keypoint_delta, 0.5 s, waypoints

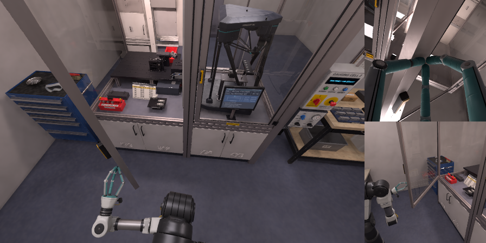R -380 860 382, 11 -32 94, -99 -8 9, 3, tips 0 -7 199, 7 4 200, -7 5 199. Base. Head -80 49. Camera 1294, 0 75 66, 100 0 0

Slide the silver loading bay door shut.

R616490616512519503503518506t500498500i500500500m500500500 B500500500 E501500
